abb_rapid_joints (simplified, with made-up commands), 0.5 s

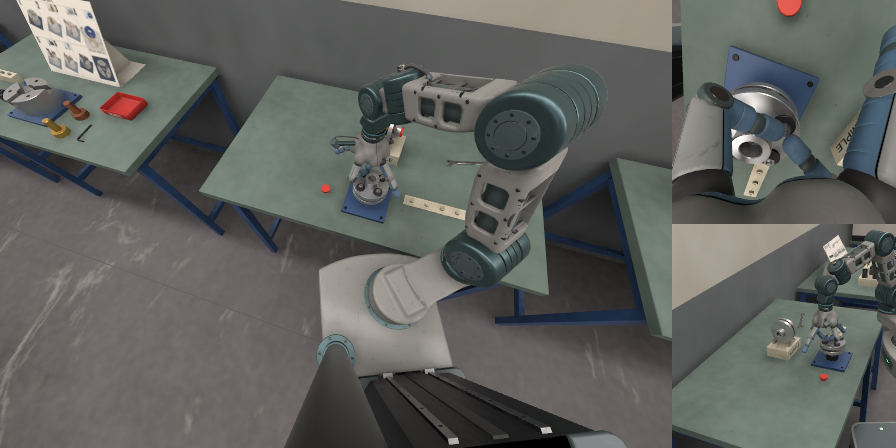R joints 70 -100 16 107 0 57 78, 434 26 101, 0 0 -100, 67 -75 0, 5, tips 0 -13 127, 122 0 140, 0 11 126, -121 0 140. Torso joints 585. Base. Camera 0 158 684, 42 -4 -91, -9 -100 0
MoveAbsJ [70.4,-100.3,16.0,107.0,0.0,57.0,78.1], v10, fine, tool0;
g_MoveTo 5.1;
Set_thumb [0.0,-12.7,126.6];
Set_index [121.8,0.0,140.0];
Set_middle [0.0,11.4,126.0];
Set_ring [-121.3,0.0,140.4];
Set_torso [584.8];
Set_base [0.0,0.0,0.0];

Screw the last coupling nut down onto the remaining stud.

MoveAbsJ [72.9,-102.4,18.5,105.6,-0.4,56.0,109.4], v20, fine, tool0;
g_MoveTo 8.0;
Set_thumb [0.0,-13.4,127.3];
Set_index [123.3,0.0,138.7];
Set_middle [0.0,14.4,129.5];
Set_ring [-124.2,0.0,137.6];
Set_base [0.2,0.0,0.0];
